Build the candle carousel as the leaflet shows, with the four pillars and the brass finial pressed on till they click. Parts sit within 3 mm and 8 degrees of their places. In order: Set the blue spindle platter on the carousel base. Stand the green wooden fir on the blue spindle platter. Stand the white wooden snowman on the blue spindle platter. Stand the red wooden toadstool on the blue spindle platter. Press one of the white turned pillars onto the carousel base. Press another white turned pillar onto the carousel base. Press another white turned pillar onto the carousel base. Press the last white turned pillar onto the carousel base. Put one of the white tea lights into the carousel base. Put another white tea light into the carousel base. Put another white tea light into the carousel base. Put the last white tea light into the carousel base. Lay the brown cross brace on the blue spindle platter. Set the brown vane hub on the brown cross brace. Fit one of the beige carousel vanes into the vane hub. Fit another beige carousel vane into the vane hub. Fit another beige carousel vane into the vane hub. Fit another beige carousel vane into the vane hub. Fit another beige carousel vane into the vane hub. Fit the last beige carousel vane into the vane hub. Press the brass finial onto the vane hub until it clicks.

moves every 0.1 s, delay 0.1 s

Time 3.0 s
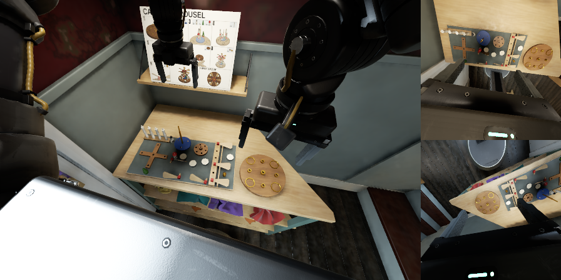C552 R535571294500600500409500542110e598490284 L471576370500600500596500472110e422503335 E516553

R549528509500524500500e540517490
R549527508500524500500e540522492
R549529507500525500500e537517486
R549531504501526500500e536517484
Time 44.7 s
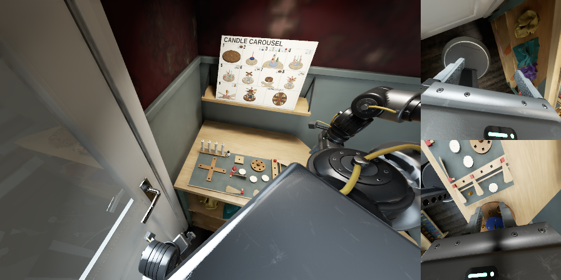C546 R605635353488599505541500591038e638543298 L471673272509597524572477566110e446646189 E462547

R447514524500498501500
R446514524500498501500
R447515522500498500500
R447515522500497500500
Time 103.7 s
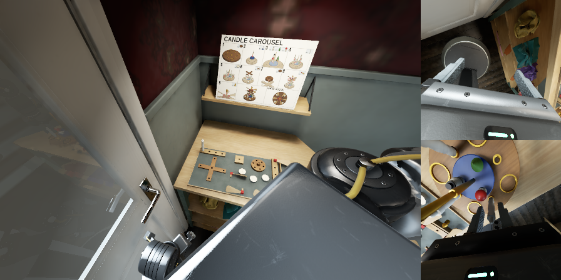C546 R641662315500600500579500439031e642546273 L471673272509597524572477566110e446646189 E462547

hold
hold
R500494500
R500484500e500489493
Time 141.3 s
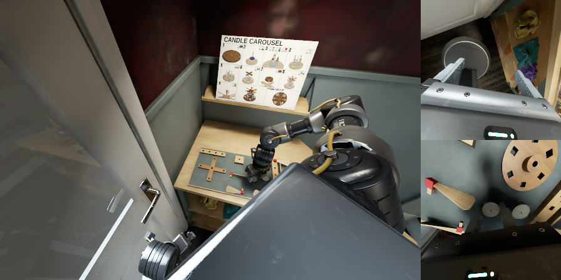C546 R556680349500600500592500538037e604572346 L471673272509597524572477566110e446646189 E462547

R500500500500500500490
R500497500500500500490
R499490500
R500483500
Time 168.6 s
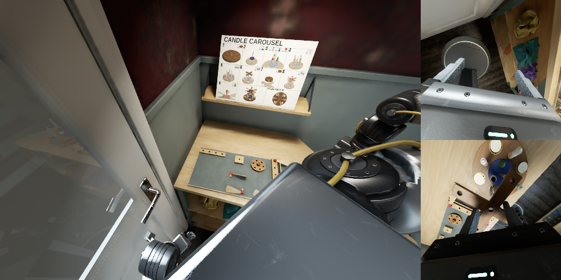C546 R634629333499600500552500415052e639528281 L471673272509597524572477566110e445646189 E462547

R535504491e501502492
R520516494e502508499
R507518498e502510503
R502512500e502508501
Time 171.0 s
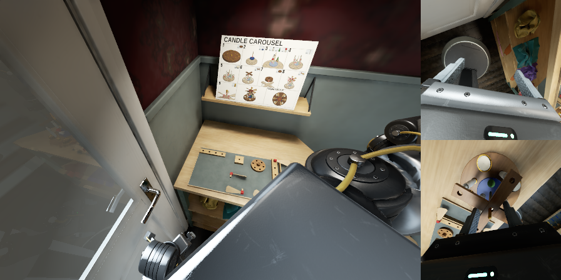C546 R644646330499600501553501415052e641538281 L471673272509597524572477566110e445646189 E462547

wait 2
R500500501
R499501502499501499500
R499502501
R500502501
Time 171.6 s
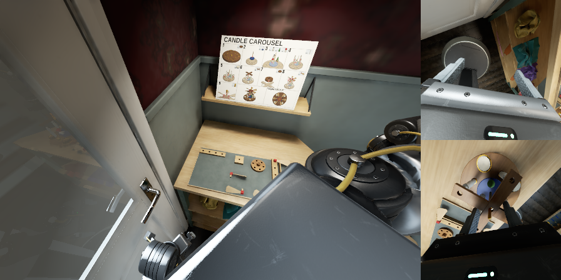C546 R644647330500600500552500415052e640538282 L471673272509597524572477566110e445646189 E462547

R500503500
R500504500
R500506500
R500509500
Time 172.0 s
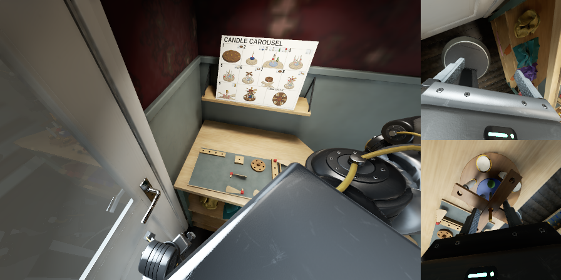C546 R644648330500600500552500415052e641539283 L472673272509597524572477566110e446646189 E462547

R501512501
R502516501
R502520501
R502523500
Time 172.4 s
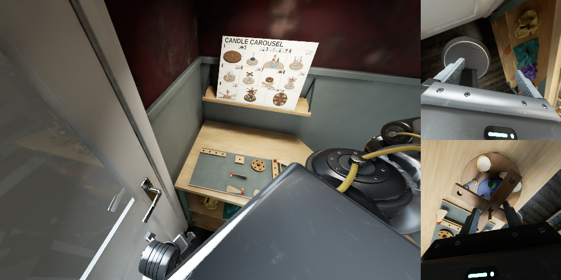C545 R645648332501600502552501415052e642540284 L472673273510597524571476566110e447646190 E462547

R502526499e501516505
R503527500
R504526500
hold
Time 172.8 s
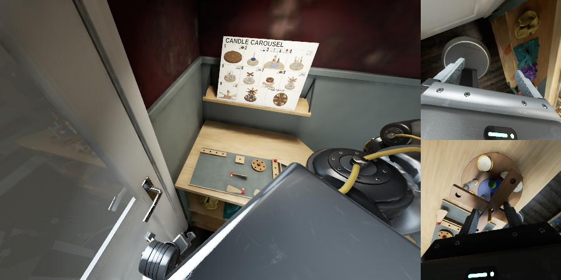C545 R646649332501600502552501415054e643541285 L473673273510596524571476566110e448646190 E462547

hold
hold
R502520499
R503517499
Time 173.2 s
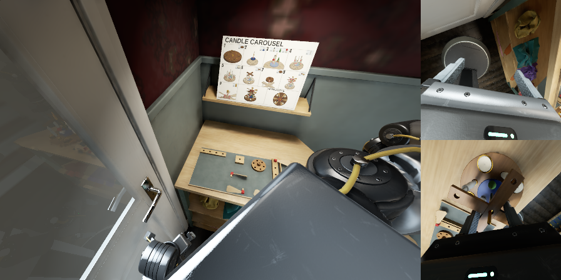C545 R645650332501600502552501415053e643542284 L472673273510597524571476566110e447646190 E462547

R503511499
R503506500
R503500500
R501496500
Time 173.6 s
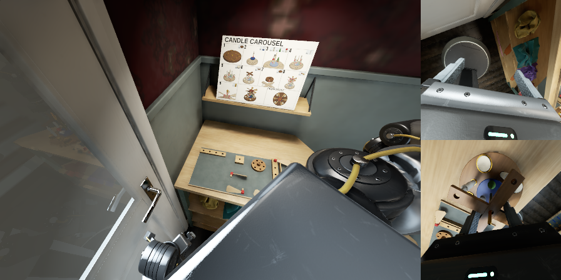C546 R645650331500600501553500415052e641540283 L472673272509597524572477566110e446646189 E462547

R500494500
R498493499
R499495498
hold
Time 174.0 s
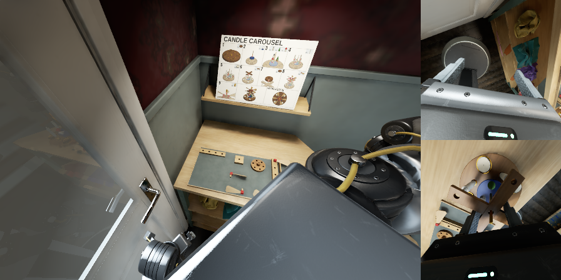C546 R644648330500600500552500415052e641539283 L471673272509597524572477566110e445646189 E462547

hold
hold
hold
R499499500
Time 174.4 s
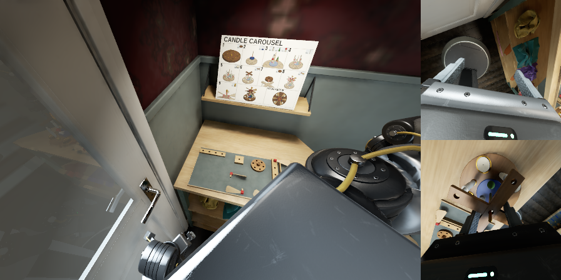C546 R644648330500600500552500415052e640539282 L471673272509597524572477566110e445646189 E462547

hold
R499501500498500502500
R499503501496500503500
R499503501495500503500
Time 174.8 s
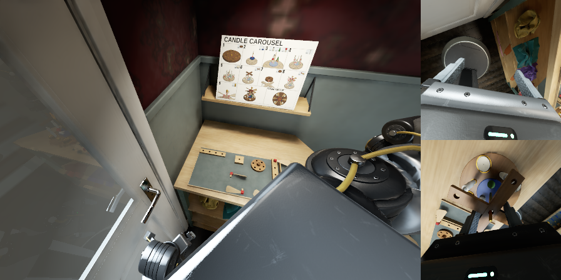C546 R644648330498600498552499415052e640539285 L472673272509597524572477566110e445646189 E462547

R500502501496500502500
hold
hold
hold
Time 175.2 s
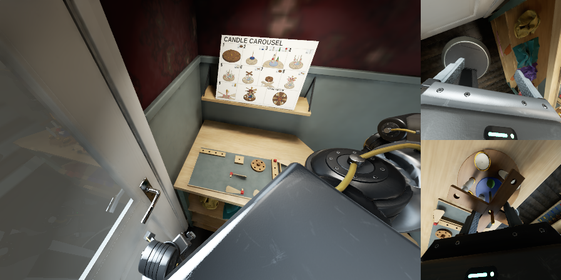C546 R644648331496600494552497415052e640540287 L471673272509597524572477566110e445646189 E462547

hold
R500500499
R499500498
hold
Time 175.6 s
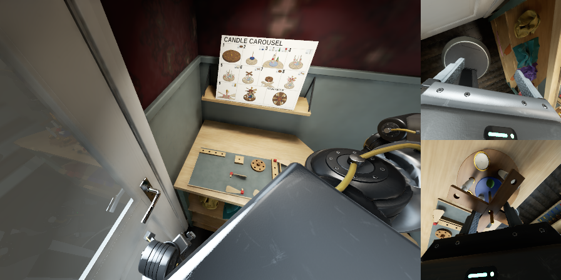C546 R644648330496600494553497415052e640539287 L471673272509597524572477566110e445646189 E462547

hold
R500500499
hold
hold
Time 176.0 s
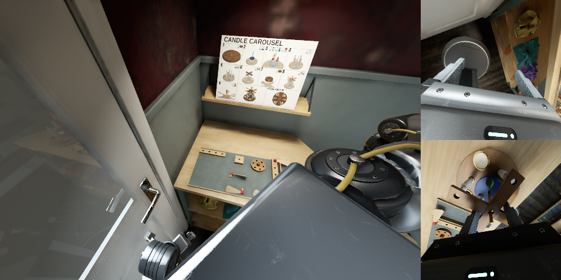C546 R644648330496600494553497415052e640539287 L471673272509597524572477566110e445646189 E462547

R500502500
R500504500
R499505500
R499505500
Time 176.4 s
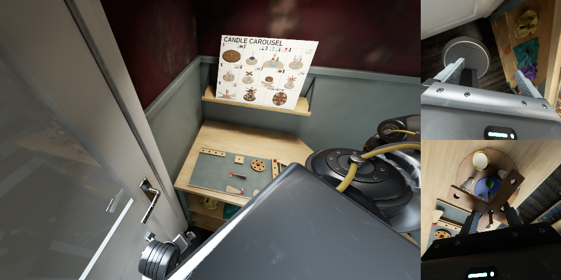C546 R644650330496600494552497415052e640540288 L471673272509597524572477566110e445646189 E462547

R499506500
R500507500
R501508500
hold
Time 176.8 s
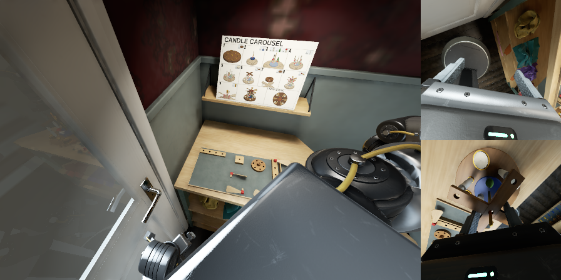C545 R645650330496600495552497415052e641540288 L472673273509597524571477566110e446646189 E462547

hold
R501508501499499500500
hold
hold
R500505500
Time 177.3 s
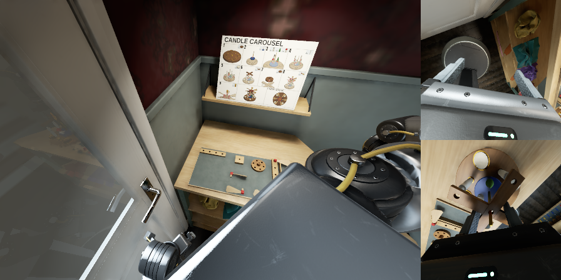C545 R645650330497600494553497415052e641540288 L472673273509597524571477566110e446646189 E462547

R501503500
R501501500
R501499501
hold
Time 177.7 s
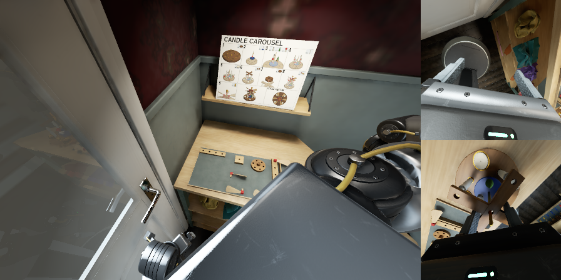C546 R644650330496600494553497415052e640540288 L471673272509597524572477566110e445646189 E462547

R499498500
hold
hold
hold
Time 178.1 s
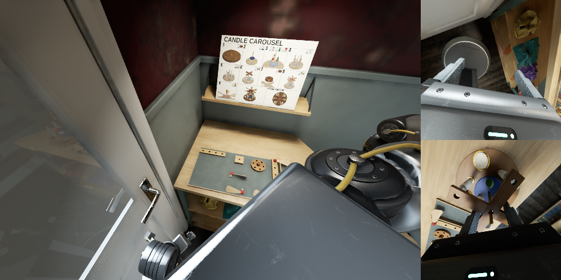C546 R644649330497600494553497415052e640540288 L471673272509597524572477566110e445646189 E462547

hold
R499499500
hold
R499499500
R499500500
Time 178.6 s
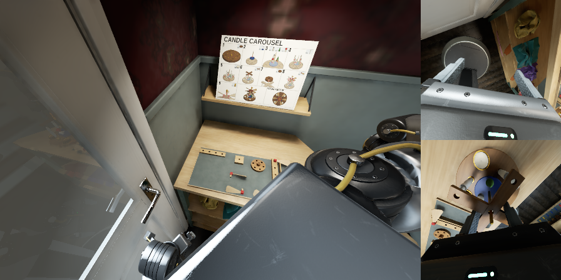C546 R644649330496600494553497415052e640539288 L471673272509597524572477566110e445646189 E462547

R499501500
R500502500
R500502500
R500502500
R499502500
